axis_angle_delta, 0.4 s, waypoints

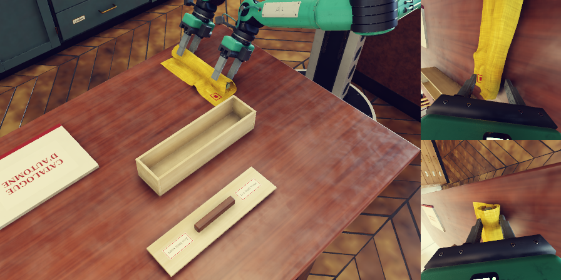R 495 -314 27, 56 -12 -82, -80 17 -57, 39. L 527 -146 34, 56 -12 -82, -80 17 -57, 65. Camera 1382 395 922, -53 -36 -76, -57 82 1

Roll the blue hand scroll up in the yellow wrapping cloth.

right position: 0.0 0.0 -0.1; rotation: 0.13 0.99 0.02 0.2; gripper: 3.6
left position: 0.4 -0.1 -0.7; rotation: -0.49 -0.87 0.10 0.3; gripper: 6.0
